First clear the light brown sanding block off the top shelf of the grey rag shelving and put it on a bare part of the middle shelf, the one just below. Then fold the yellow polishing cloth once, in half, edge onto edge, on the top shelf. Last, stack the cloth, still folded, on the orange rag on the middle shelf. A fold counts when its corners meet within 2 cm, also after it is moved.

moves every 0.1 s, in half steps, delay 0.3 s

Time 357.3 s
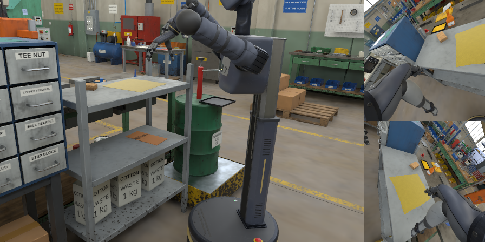C518 R491520715500600500401500485096t515488623i521606624m504606625r487607622l472604602e563515767 L478543627500600500599500515096t515512623i521394624m504394625r487393622l472396602e508500550

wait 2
R497496503497502503500
R490490507493504506500
R483484512488504508500e482526505
R477478516484506510500e469536505
R469474519481508513500e463542505 L500500500
R463470518476510513500e457542502
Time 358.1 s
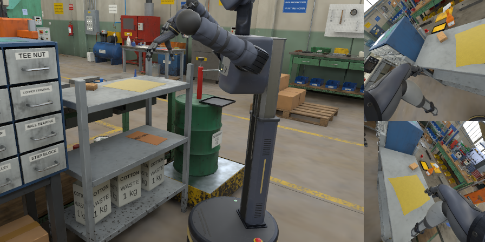C518 R490519716498600497401498487096t515488623i521606624m504606625r487607622l472604602e563517767 L478543627500600500599500515096t515512623i521394624m504394625r487393622l472396602e508500550

R457464518474510514500e445546499
R451460515471508515500e433546493
R446456508471508515500e423540486 Le499500502
R440452501470508513500e413530480
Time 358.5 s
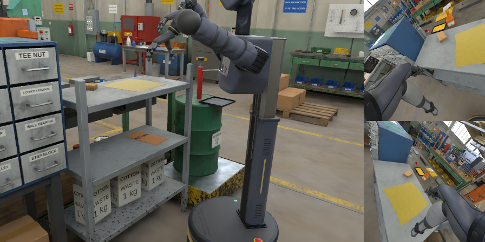C518 R483513719488598483401487494096t515488623i521606624m504606625r487607622l472604602e555526768 L478543627500600500599500515096t515512623i521394624m504394625r487393622l472396602e508500550

R430448490470508508500e404516469 Le500498500
R404460478465514499500e400502459 Le502498501
R375484469462526487500e405494454 Le502500501
R358520468464534477500e420490454 Le501500498
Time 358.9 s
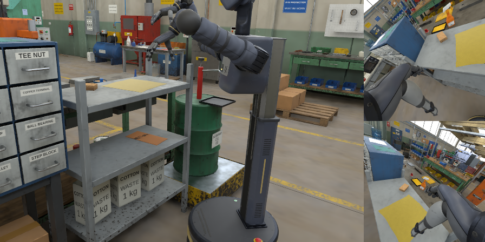C518 R471503721477590463403476504096t515488623i521606624m504606625r487607622l472604602e538534765 L478543627500600500599500515096t515512623i521394624m504394625r487393622l472396602e508500550

R358546470471540471500e436488457 Le500500500
R368558472477542474500e446486460
R382560474484544477500e452484460
R395558478490542482500e457488460
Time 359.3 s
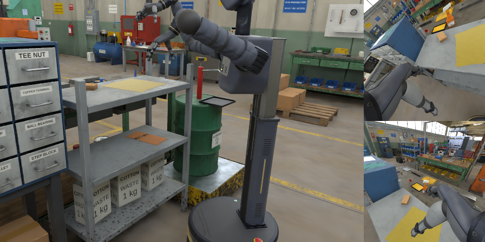C518 R446500715476579444404489526096t515488623i521606624m504606625r487607622l472604602e518534756 L478543627500600500599500515096t515512623i521394624m504394625r487393622l472396602e509500550

R409552482495540487500e459486459
R422546488500536491500e469486466
R437538493503532495500e476486471
R451532497502528496500e480488476
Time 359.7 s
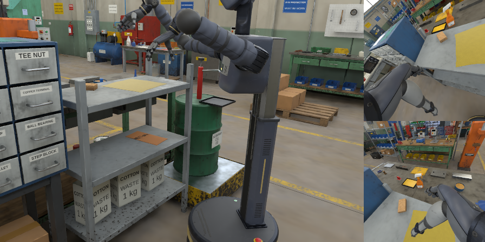C518 R419512709472576442416510554096t515488623i521606624m504606625r487607622l472604602e506530746 L478543627500600500599500515096t515512623i521394624m504394625r487393622l472396602e509499550

R462524500503522499500e485490480
R473514501504514502500e491492487
R485508500502508501500
hold
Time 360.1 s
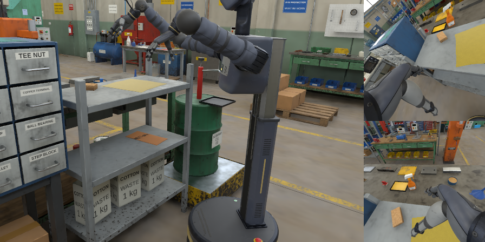C518 R404520707463578450432515572096t515488623i521606624m504606625r487607622l472604602e500526739 L478543627500600500599500515096t515512623i521394624m504394625r487393622l472396602e509499550

R500502500500502500500
hold
hold
R495524478502506501500t500502501i500498501m500497500r500498500l500498501
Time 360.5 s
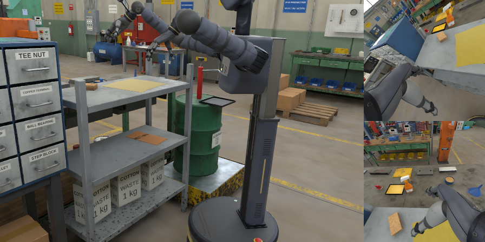C518 R400522707459579454438513577096t515488623i521606624m504606625r487607622l472604602e498525737 L478543627500600500599500515096t515512623i521394624m504394625r487393622l472396602e509500550

R489550457504512500500t500505501i500495501m500495500r500495500l500497502
R485568442506516501500t500504501m500495500r500495500
R483576437508520502500t500505501i500498501m500499500r500496500l500497502
R483578437508520502500t500512502i500494501m500498500
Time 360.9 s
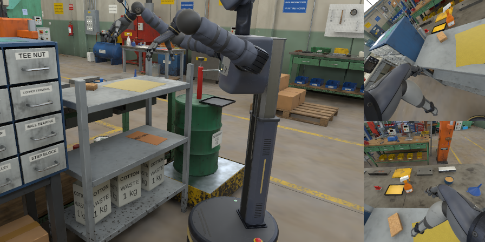C518 R399524706458579455440513579096t515488623i521605624m504606625r487606622l472604603e497526736 L478543627500600500599500515096t515512623i521394624m504394625r487393622l472396602e509500550

R483576437508518502500t500504501i500497500m500499500e472518456
R483576437508520502500t500508501i500496500m500497500
R483578437506520501500t500495499i500503499m500499500
R483578437506520501500
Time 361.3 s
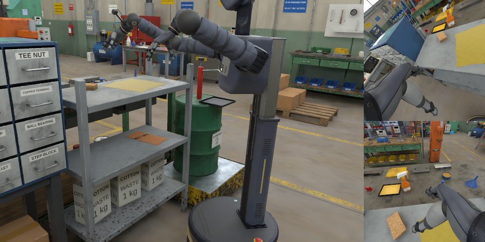C518 R395540693452581466451508587089t515497625i521599626m504601625r488600622l472600605e492532730 L478543627500600500599500515096t515512623i521394624m504394625r487393622l472396602e509500550

R481576436508520502500t500494499
R484578435508518502500
R483576437506518501500
R486568445506518501500e483518413
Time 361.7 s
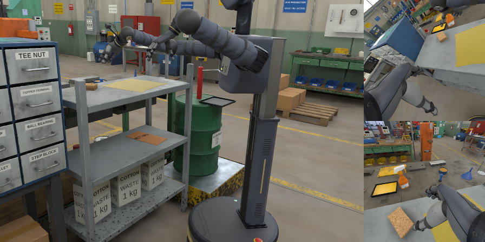C518 R391557680447582478464502593087t515497625i521598625m504599625r488600622l472600605e486538717 L478543627500600500599500515096t515512623i521394624m504394625r487393622l472396602e508499550

R489556453506514501500
R493530472504508502500
hold
R501498503500500500500
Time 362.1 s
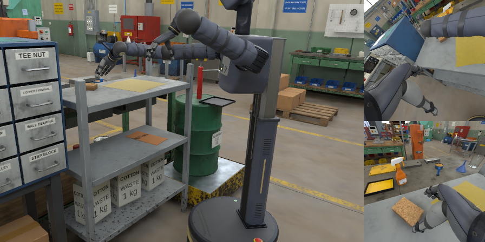C518 R387574667444582490478497598090t515495625i521599625m504599625r488600622l472600605e481543698 L478543627500600500599500515096t515512623i521394624m504394625r487393622l472396602e509499550

hold
R497502501
R487514500500502500500
R478528501
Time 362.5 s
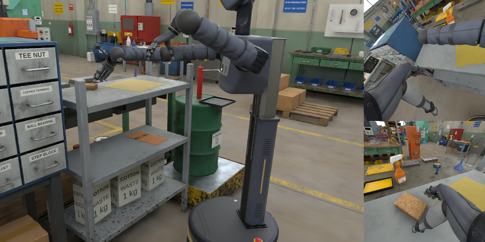C518 R386578664444582493482495598090t515495625i521599625m504599625r488600622l472600605e481545692 L478543627500600500599500515096t515512623i521394624m504394625r487393622l472396602e509500550

R474532504500502500500
R477530503500502500500
R482528501500502500500
R487524500
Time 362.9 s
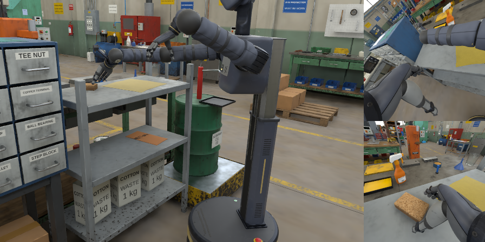C518 R384581664444582494482495598090t515495625i521599625m504599625r488600622l472600605e481545689 L478543627500600500599500515096t515512623i521394624m504394625r487393622l472396602e509500550

R493514501
hold
hold
Rt500503500i500495500m500496500r500496500l500498501
